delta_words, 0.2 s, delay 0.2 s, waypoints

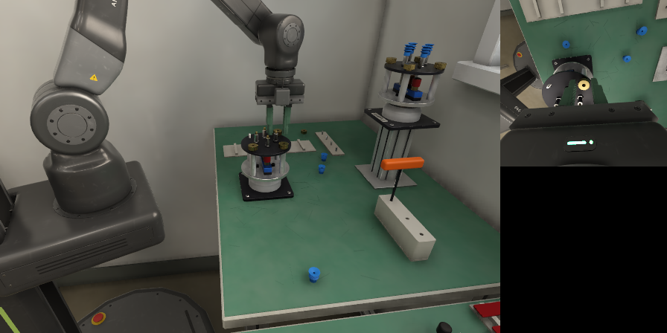R 68 293 683, 0 100 0, 100 0 9, 28. Base. Camera 1259, 0 51 86, 100 1 0

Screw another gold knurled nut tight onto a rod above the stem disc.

R up 1 near 1 ccw 55 B500500500
